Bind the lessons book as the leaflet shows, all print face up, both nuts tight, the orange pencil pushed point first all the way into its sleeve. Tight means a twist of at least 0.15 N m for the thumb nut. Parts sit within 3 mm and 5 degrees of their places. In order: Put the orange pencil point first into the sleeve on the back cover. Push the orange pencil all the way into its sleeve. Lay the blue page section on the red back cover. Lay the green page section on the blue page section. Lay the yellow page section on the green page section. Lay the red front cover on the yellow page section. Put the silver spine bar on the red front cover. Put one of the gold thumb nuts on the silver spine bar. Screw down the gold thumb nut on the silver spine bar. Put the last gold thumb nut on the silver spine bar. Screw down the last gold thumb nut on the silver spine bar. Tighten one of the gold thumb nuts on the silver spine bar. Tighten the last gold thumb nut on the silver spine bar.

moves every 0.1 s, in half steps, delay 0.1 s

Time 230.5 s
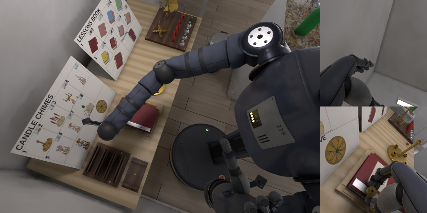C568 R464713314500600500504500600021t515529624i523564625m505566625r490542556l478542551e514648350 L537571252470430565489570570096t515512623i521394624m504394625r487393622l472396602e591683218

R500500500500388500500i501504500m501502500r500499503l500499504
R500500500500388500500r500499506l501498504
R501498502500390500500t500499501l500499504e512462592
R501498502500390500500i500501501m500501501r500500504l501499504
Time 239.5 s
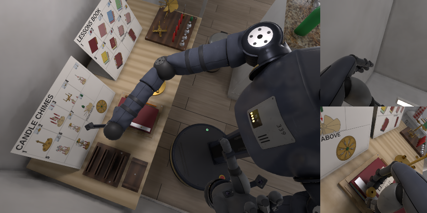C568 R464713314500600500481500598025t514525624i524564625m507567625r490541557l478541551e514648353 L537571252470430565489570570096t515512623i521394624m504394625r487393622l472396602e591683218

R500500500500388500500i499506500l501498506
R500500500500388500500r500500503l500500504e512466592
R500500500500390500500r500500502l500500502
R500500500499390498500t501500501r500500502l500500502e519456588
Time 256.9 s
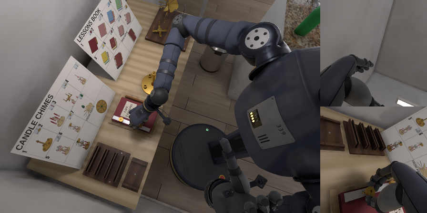C568 R488709307500600500413500451014t514532624i523562625m506560625r490543556l478542551e532640394 L537571252470430565489570570096t515512623i521394624m504394625r487393622l472396602e591683218

R510506493e496502495
R511510495
R503510498
R502510499
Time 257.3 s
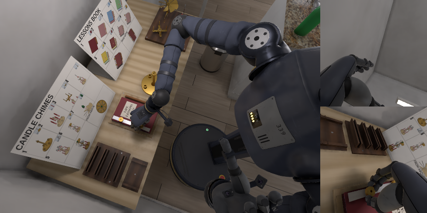C568 R489711306500600500413500451014t514532624i523562625m506560625r490543556l478542551e532641393 L537571252470430565489570570096t515512623i521394624m504394625r487393622l472396602e591683218

R500508500
R501506502
hold
hold
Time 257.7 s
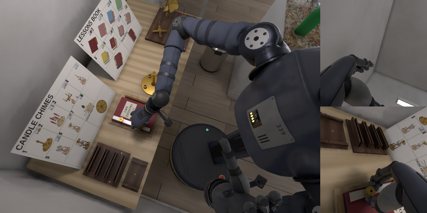C568 R489712306500600500413500451014t514532624i523563625m506560625r490543556l478542551e532641393 L537571252470430565489570570096t515512623i521394624m504394625r487393622l472396602e591683218

R500500500500542500500t501513496i499493498m500494497
R500502500500584500500e502556454
R499502498500602500500t501514496i499493498m500493497
R499502498500602500500
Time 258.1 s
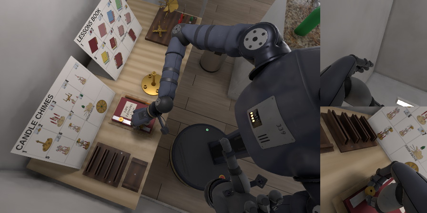C568 R489712306500600500400500497013t513532624i523562625m506560625r490543556l478542551e532650385 L537571252470430565489570570096t515512623i521394624m504394625r487393622l472396602e591683218

R499502498500602500500e494562413
R500502500503598500500t503514496
R500502500503578500500
R498502501502556499500
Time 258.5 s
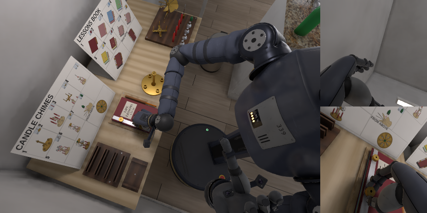C568 R490712306500600500420500560013t512532624i523561625m507559625r490543556l478542551e532662369 L537571252470430565489570570096t515512623i521394624m504394625r487393622l472396602e591683218

R498502501500544500500t504515496
R498502501500540500500e496512464
R498502497500542500500e451466474
R498502497502556499500e404414473
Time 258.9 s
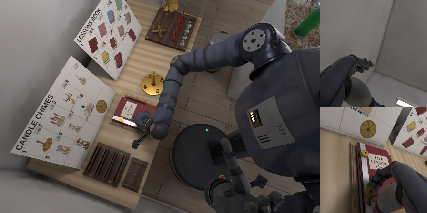C568 R490712306500600499443501582013t513532624i524562625m507560625r490543556l478542551e529662361 L537571252470430565489570570096t515512623i521394624m504394625r487393622l472396602e591683219

R497502502502574499500e403404462
R495500504502566499500t502507498i499497499m500497499e438436466
R497500502502534499500t500501500i500501500m500501500
R498500504500484500500t501499500i500502500m500502500
